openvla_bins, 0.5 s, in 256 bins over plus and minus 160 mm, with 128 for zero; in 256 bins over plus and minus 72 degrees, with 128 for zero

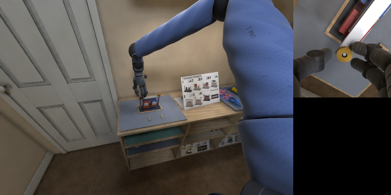R -56 -18 810, 1 81 59, 70 42 -58, 30, tips 0 -27 176, 15 25 178, -15 26 178. Camera 628, 0 -81 -59

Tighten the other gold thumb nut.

127 129 126 128 48 70 50 128 128 128 128 128 128 128 128 128
